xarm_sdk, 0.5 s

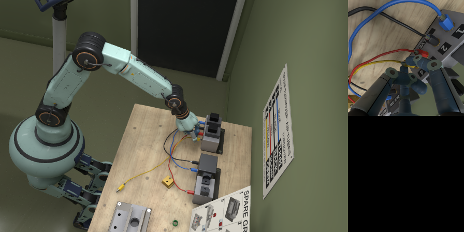R 562 6 51, 44 -4 -90, 89 -7 45, 17, tips 0 28 100, 11 1 143, -11 1 143. Camera 453 -812 1137, 1 65 -76, 99 10 10
arm.set_servo_cartesian([561.8, 6.4, 50.8, 153.6, 0.3, 85.5])
arm.set_gripper_position(103)
arm.move_thumb(0.0, 28.0, 100.4)
arm.move_index(10.8, 1.4, 143.5)
arm.move_middle(-11.0, 1.5, 143.5)

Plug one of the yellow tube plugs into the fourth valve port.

arm.set_servo_cartesian([568.5, 5.6, 50.8, 153.5, 0.2, 85.4])
arm.set_gripper_position(81)
arm.move_thumb(0.0, 28.0, 100.8)
arm.move_index(-8.0, -1.3, 132.9)
arm.move_middle(7.8, -1.4, 132.9)
